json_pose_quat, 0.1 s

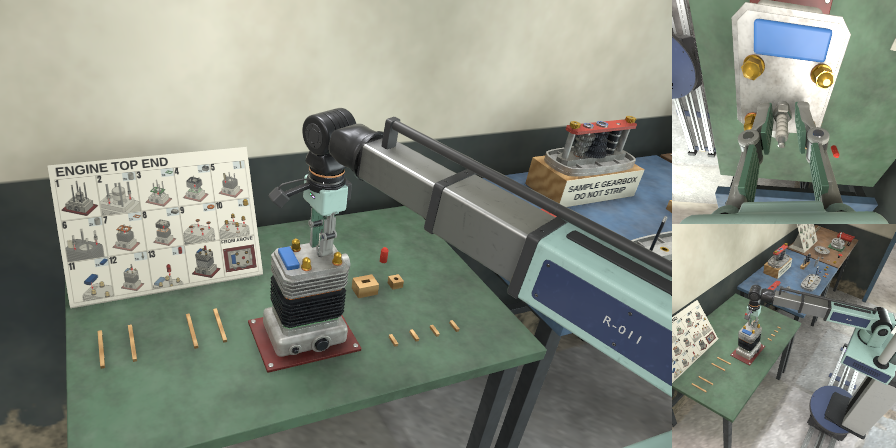R 720 258 232, 0 0 -100, 99 17 0, 22. Base. Camera -109 606 850, 77 -35 -54, -36 -93 8
{"arm": {"position": [0.720, 0.258, 0.232], "rotation": [0.002, -0.644, -0.765, 0.001], "gripper": 0.022}, "base": [0.000, 0.000, 0.000]}

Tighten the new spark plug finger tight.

{"arm": {"position": [0.721, 0.258, 0.232], "rotation": [-0.001, -0.361, -0.933, -0.001]}}
